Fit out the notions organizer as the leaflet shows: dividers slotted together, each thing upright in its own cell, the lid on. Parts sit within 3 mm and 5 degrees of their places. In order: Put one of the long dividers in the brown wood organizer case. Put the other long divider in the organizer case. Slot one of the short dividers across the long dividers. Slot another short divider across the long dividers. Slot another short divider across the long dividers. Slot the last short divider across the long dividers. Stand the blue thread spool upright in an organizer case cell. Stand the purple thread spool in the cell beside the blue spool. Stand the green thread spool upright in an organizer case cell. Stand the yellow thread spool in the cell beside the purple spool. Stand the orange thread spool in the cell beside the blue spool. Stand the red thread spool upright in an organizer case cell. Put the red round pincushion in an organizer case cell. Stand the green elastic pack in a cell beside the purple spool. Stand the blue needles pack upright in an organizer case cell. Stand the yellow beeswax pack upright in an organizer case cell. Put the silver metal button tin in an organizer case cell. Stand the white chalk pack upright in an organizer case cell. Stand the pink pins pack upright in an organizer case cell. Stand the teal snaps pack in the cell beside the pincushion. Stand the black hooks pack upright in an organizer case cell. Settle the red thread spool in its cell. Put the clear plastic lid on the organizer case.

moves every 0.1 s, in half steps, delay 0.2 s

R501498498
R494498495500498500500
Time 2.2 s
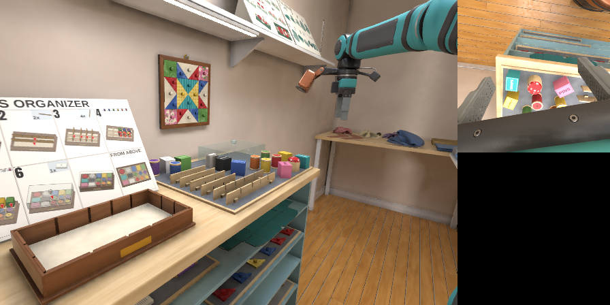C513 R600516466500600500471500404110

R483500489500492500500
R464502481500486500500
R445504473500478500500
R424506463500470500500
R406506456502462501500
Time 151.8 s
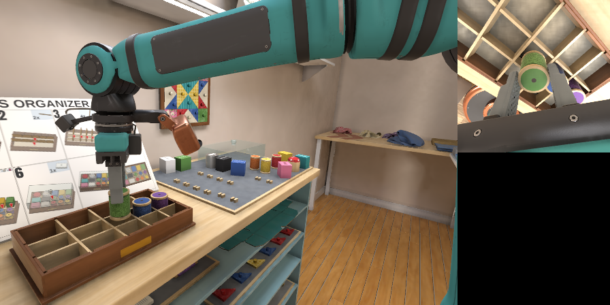C513 R448552361500600500471500596037

R501512498
R501512498
R501512498
R503514500
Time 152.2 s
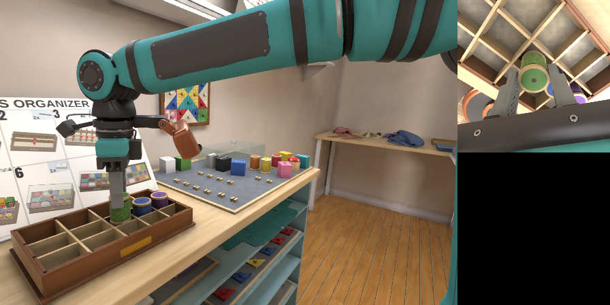C513 R448555361500600500471500596037

R503514500
R503514500
R503514500
R502512501
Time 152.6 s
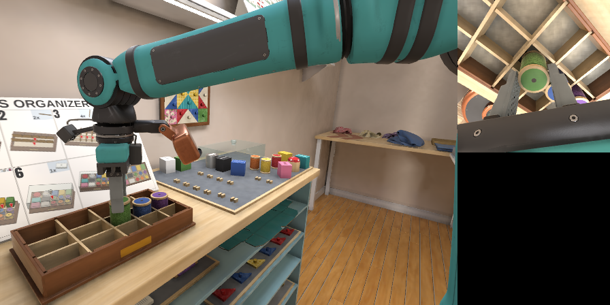C513 R448557361500600500471500596037

R502512501
R500510500
R501510498
R501508498
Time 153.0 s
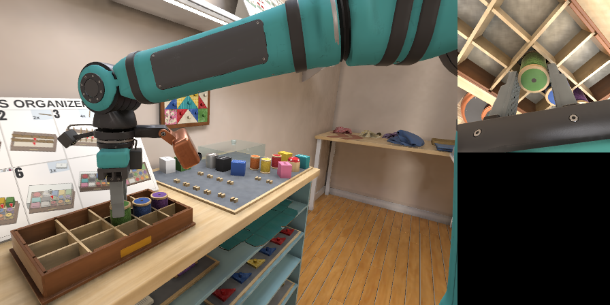C513 R448560362500600500471500596037

R503506500
R503504500
R503502500
hold
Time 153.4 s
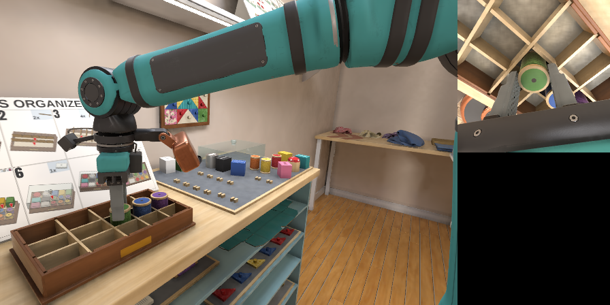C513 R448561362500600500471500596037

hold
R501500498500500500515
R501498498500500500506
hold
hold
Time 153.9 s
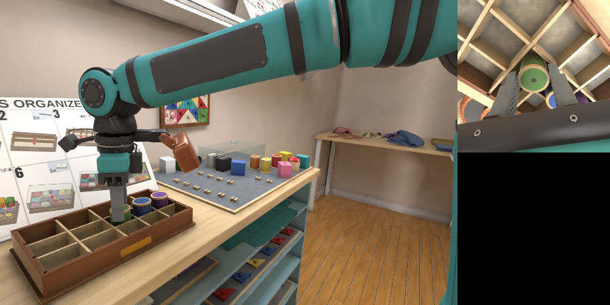C513 R448561361500600500471500596043

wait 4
R503484500
R504470501
R508448506
R517436517500502500504
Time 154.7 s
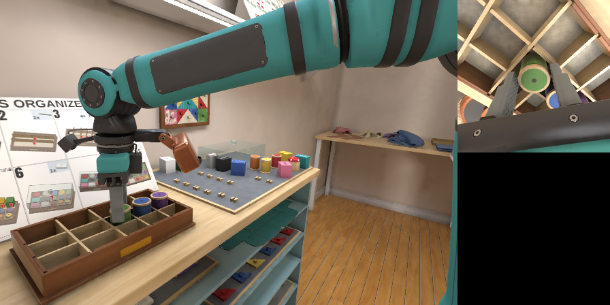C513 R448560361500600500471500596043

R537440543500508500500
R559454570500514500500
R574472592500518500500
R584486603500518500500
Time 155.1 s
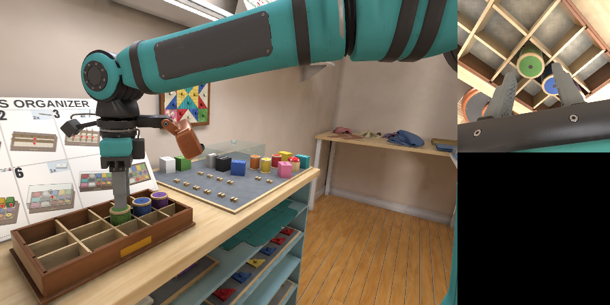C513 R451552365500600500473500596047

R585492607500518500500
R587494608500520500500
R589494610501520498503
R589492610501520498500
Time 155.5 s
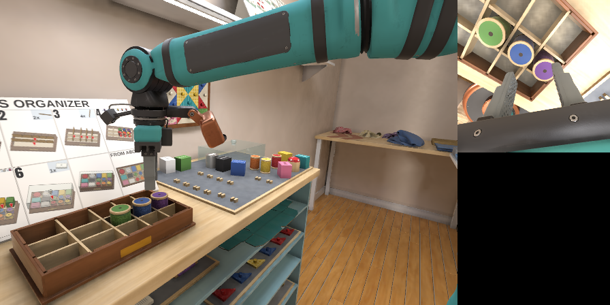C513 R463550380500600500482500598047

R589492610501520498500
R589494610501520498497
R590496611501520498500
R590496611503520500500
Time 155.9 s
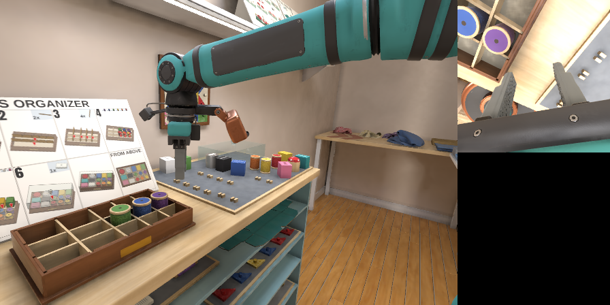C513 R476549396500600499492501600050

R589496610503520500500
R587496608503520500500
R587496608501520498500
R589496610501520498500
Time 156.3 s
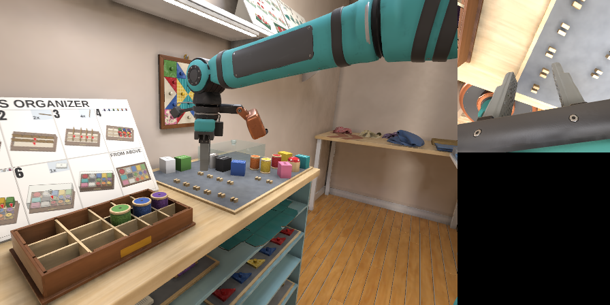C513 R489549412500600500503500600047

R590496611501520498505
R590494611501520498500
R590494611501520498497
R589496610501520498500
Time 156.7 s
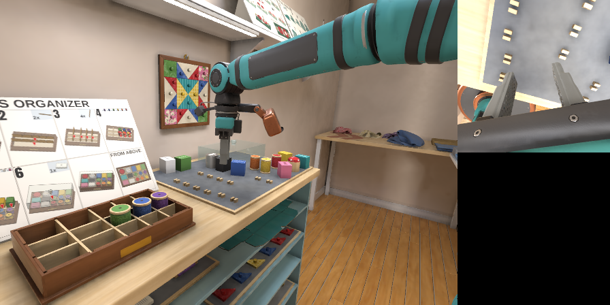C513 R502548429500600500513500599052

R589496610501520498500
R587498608503520500500
R587496608503520500500
R586496610501520498500
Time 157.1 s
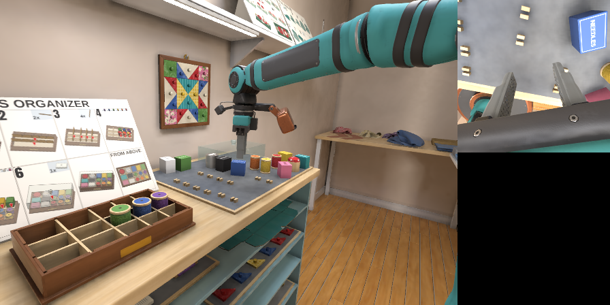C513 R515548445500600499523501597050

R586496610501520498504
R585498607501518498500
R576510594501516498500
R563522575500514500500
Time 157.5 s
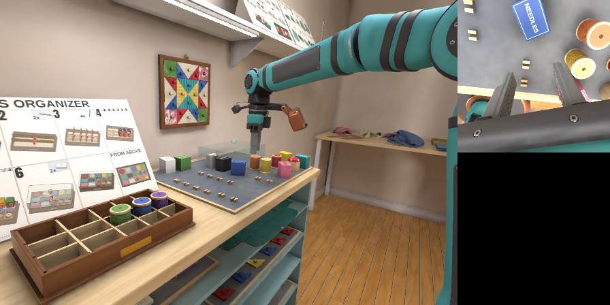C513 R528548461500600500533500594054

R541536547
R524538525
R511528509503502500503
R504516501
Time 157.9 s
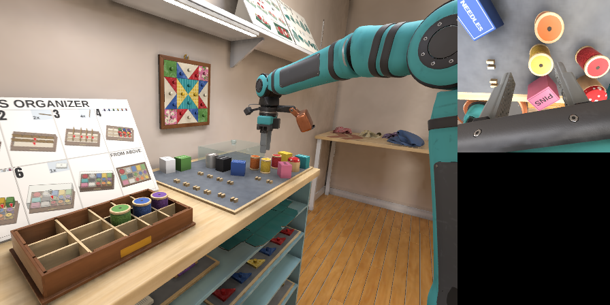C513 R537551473500600499539501592054

R501506498503500500495
hold
R500498497500500500500
hold
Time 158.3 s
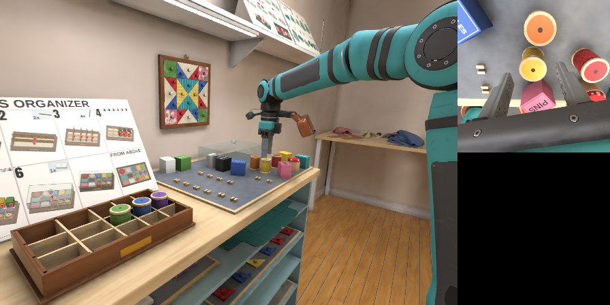C513 R538554473500600500540500592052

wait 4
R501496496
hold
hold
R501504496
R503512497
R503524497
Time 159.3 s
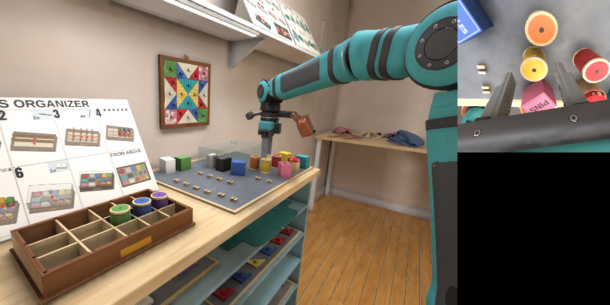C513 R538554473500600500540500592052

R501530498
R501532498
R503528497
hold
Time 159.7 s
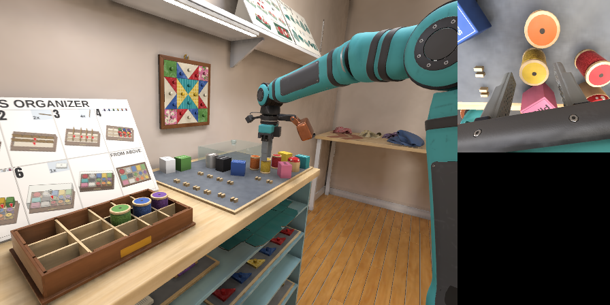C513 R538559473500600500540500592052

hold
hold
hold
R500498497500500500481
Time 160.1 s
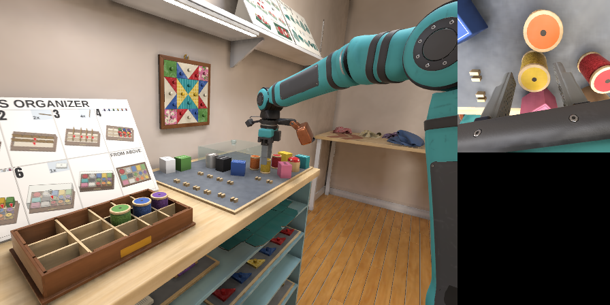C513 R538561473500600500540500592052

hold
hold
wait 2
R501498498
hold
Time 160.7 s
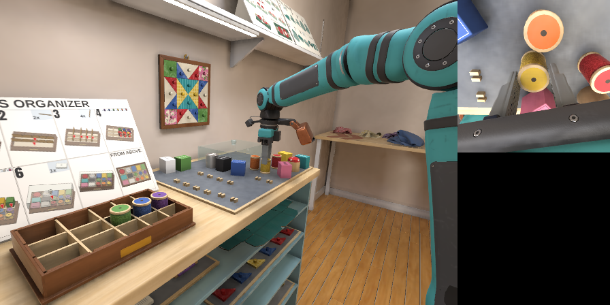C513 R538561473500600500540500592037

hold
R501486498
R501470498
R503446497
R501428493
R491416477500498500500
R476414457500494500500
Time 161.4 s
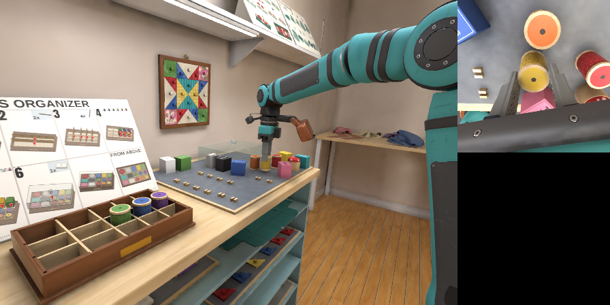C513 R538554473500600500540500592037

R458432432500492500500
R446456409500488500500
R438478397500488500500
R433492390499486502500
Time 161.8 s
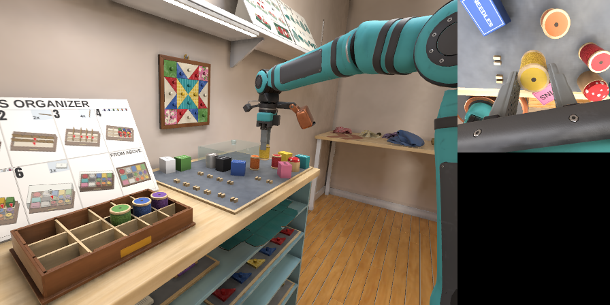C513 R533545465500600500537499593037

R431496386499486502500
R431498386499486502500
R431496386500486500500
R430496387500486500500
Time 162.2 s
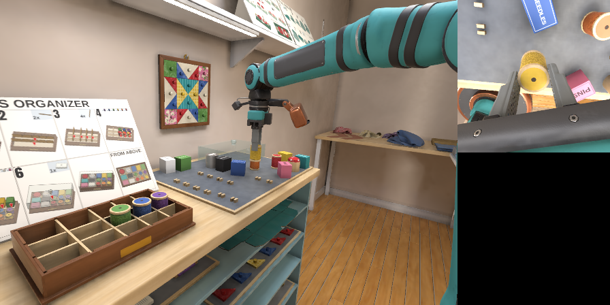C513 R522544449500600500530500595037

R430496387499486502500
R430498387499486502500
R431498386499486502500
R431500386499486502500
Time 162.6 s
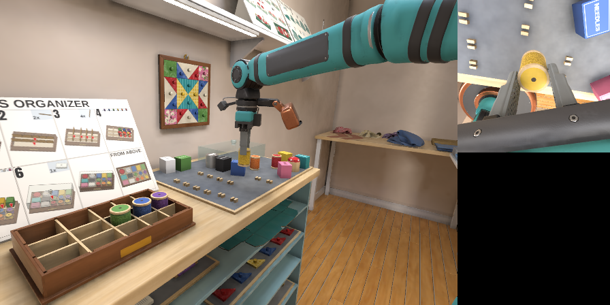C513 R512544433501600500523500597037

R431498386499486502500
R430496387499486502500
R430496387499486502500
R430496387499486502500
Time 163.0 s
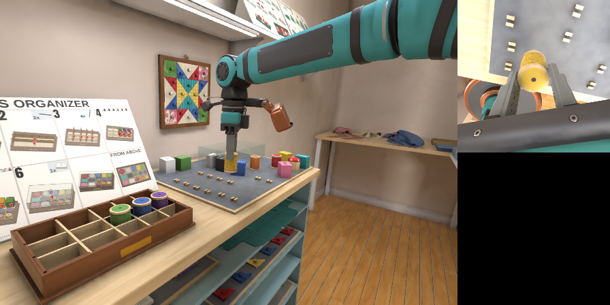C513 R500544414500600500515500599037

R428496386499486502500
R429496385499486502500
R428498386500486500500
R430498387500486500500
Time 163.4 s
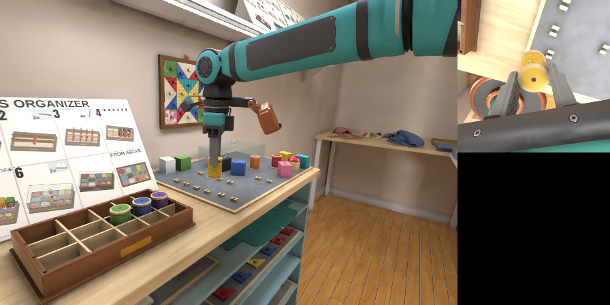C513 R490544400500600500509500600037

R430498387499486502500
R431500389499486502500
R439508401499486502500
R449520417
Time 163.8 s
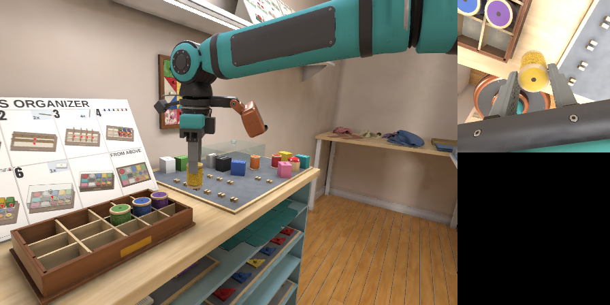C513 R479544383500600501502499600037

R465530445
R481536469499496502500
R493528486
hold
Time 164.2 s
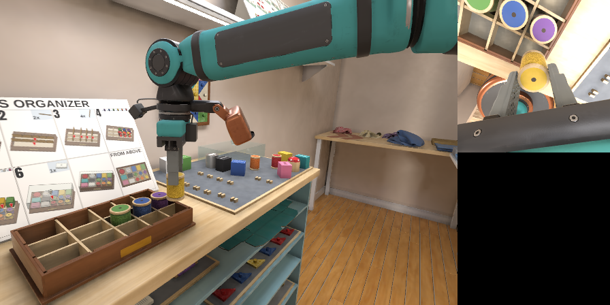C513 R472548373500600500498500600037

hold
hold
hold
hold
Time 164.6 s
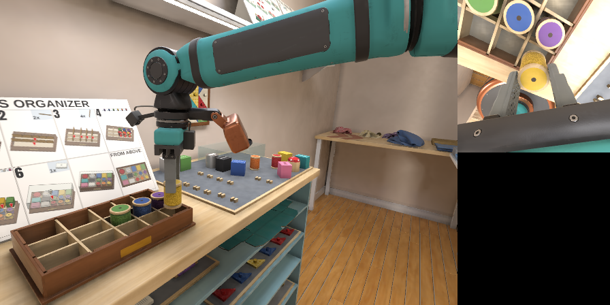C513 R472550373500600500497500600037

hold
hold
R502498501
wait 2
R503500500
R504504498
R504510498
R504512498
R503514500
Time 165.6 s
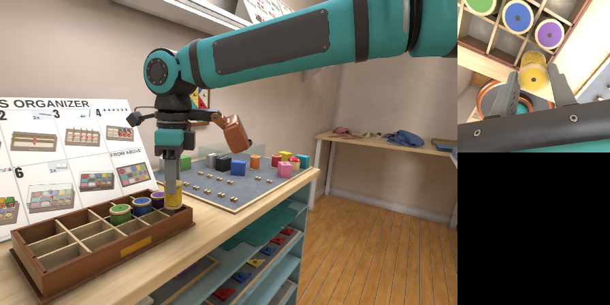C513 R472551373500600500497500600037

R503514500
R503514500
R503514500
R501514498
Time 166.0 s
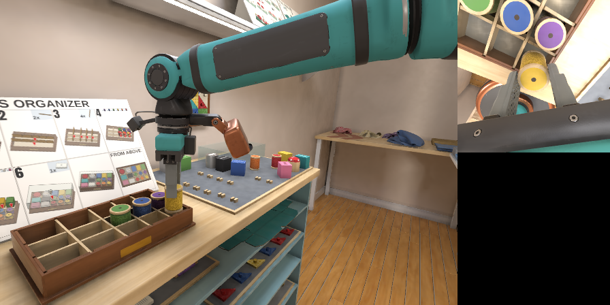C513 R473554373500600500497500600037

R501514498
R501514498
R502514501
R502514501
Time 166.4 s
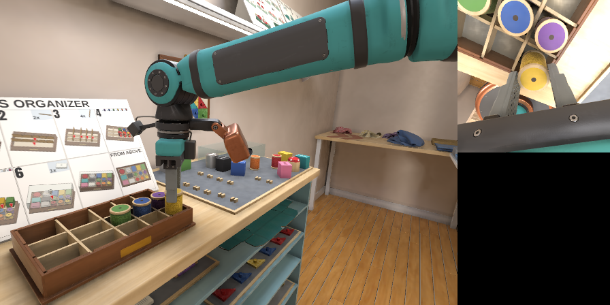C513 R473556373500600500497500600037

R502514501
R501512498
R501512498
R501510498
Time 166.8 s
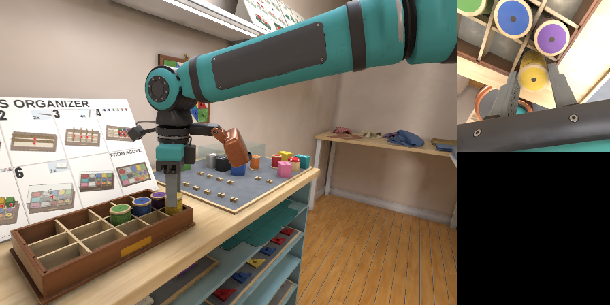C513 R472559373500600500497500600037

R501510498
R503508500
R503506500
R503504500
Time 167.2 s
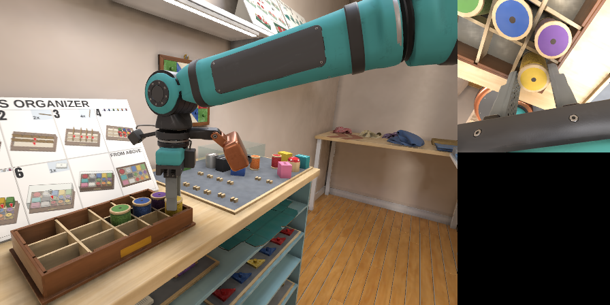C513 R472560373500600500497500600037

R501502498
R501502498
hold
hold
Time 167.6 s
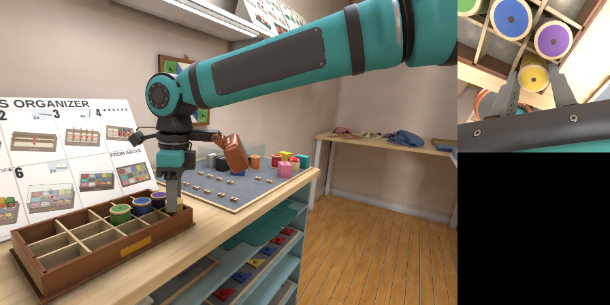C513 R473561373500600500497500600037

R501500498500500500515
R501500498500500500507
R501498498
hold
hold
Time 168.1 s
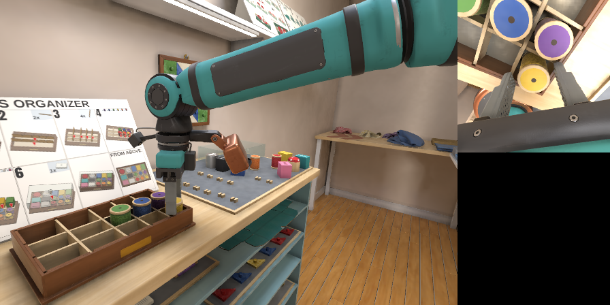C513 R473561373500600500497500600044

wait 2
R501486498
R502472501
R503450505
R510436516500502500500
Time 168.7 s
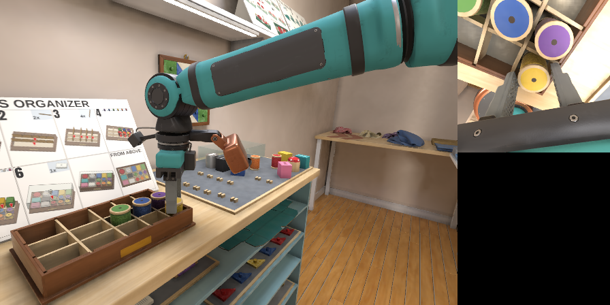C513 R473561373500600500497500600044

R524438543500506500500
R538450570500510500500
R550468596500512500500
R557480610500512500505
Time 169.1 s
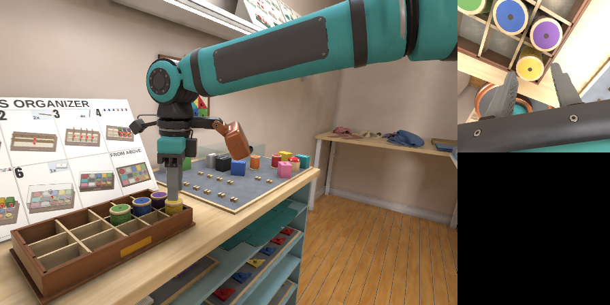C513 R475552377500600500499500600044

R561490615500512500500
R561494615500514500497
R561496615501514498500
R559496617501514498500
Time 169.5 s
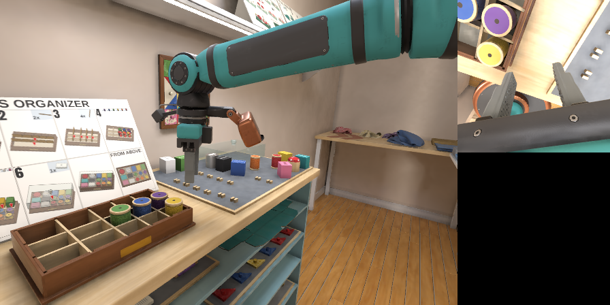C513 R483549394500600499505501600047

R561496618501514498500
R562496616501514498500
R562496616501514498500
R562494616503514500505
